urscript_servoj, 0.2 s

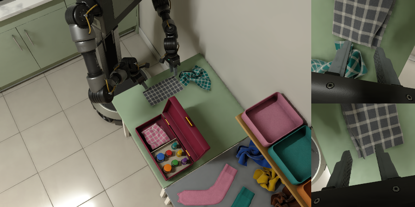R joints 41 28 -116 110 7 -75 38, 330 -120 66, 47 8 -88, 84 -37 41, 38. L joints 3 12 -38 98 -20 -66 -53, 421 68 68, 36 -23 -90, -84 34 -42, 38. Torso joints 944. Base. Camera 857 -807 1753, -22 34 -91, 80 60 3
servoj([0.7141, 0.4926, -2.0263, 1.9183, 0.1135, -1.3048, 0.6673]) # right
rq_move(168) # right
servoj([0.0574, 0.2089, -0.6560, 1.7019, -0.3429, -1.1517, -0.9238]) # left
rq_move(168) # left
set_torso([0.944])
set_base([0.000, 0.000, 0.0000])

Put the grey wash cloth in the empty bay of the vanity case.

servoj([0.5411, 0.5216, -1.7099, 1.9026, -0.0772, -1.3192, 0.6694]) # right
rq_move(156) # right
servoj([0.0664, 0.1817, -0.6037, 1.6940, -0.4151, -1.1878, -0.9208]) # left
rq_move(159) # left
set_base([0.000, 0.000, 0.0004])
